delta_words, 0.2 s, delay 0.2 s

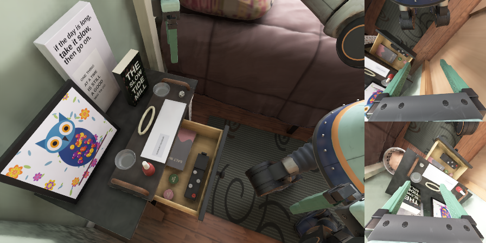R -48 363 456, -3 100 -8, 16 -8 -98, 80. L 176 320 -8, 0 100 0, 42 0 -91, 80. Camera 817, -5 86 51, 100 5 0

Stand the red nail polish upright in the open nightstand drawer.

R left 14 down 78 near 35 tipnear 3 cw 2 tipright 1 L right 0
